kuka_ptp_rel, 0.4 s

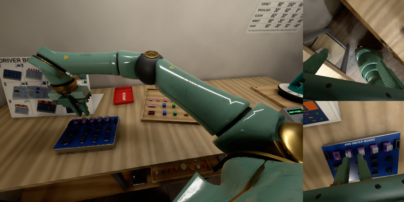R joints 112 3 -94 59 -116 111 50, 593 -2 100, 0 0 -100, -50 -87 0, 19. L joints 145 64 -107 103 164 -136 90, 452 360 236, 0 0 -100, 0 -100 0, 110. Torso joints 232. Base. Head -38 40. Camera 181 -51 415, 61 -47 -64, -61 -79 0

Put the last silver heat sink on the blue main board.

R: PTP_REL {A1 2.39, A2 19.34, A3 0.77, A4 27.00, A5 1.65, A6 -1.24, A7 -6.19}
R: GRIP(21.2)
L: PTP_REL {A1 -0.01, A2 0.08, A3 0.01, A4 -0.01, A5 -0.01, A6 -0.03, A7 -0.05}
